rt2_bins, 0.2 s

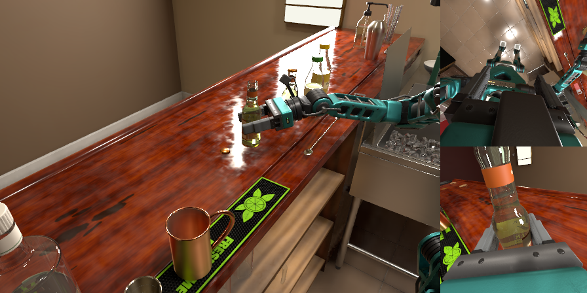R 450 -462 106, 98 0 -21, 1 -100 2, 57. L 281 -36 461, 0 0 -100, 0 -100 0, 94. Camera 598 288 518, -9 -84 -54, -99 12 -3

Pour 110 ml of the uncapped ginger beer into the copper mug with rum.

0 144 143 134 116 128 138 126 128 128 128 128 128 128 0
